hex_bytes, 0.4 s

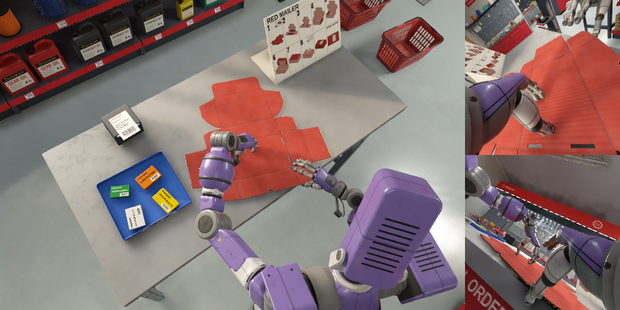R 329 1187 490, -71 57 41, -50 -82 29, 96, tips 15 -14 123, 21 106 124, 4 106 125, -13 107 122. L 120 1217 593, 0 100 0, -82 0 -57, 62, tips 15 -9 125, 21 -85 126, 4 -88 125, -12 -90 122. Base. Camera 1235, 5 90 43, 100 -6 0

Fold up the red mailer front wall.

8018787EA8008008000BC8008008008008008008008008008008008007FD8037F480080080050680082C7FF8017D78098007F17FE800800800800800800
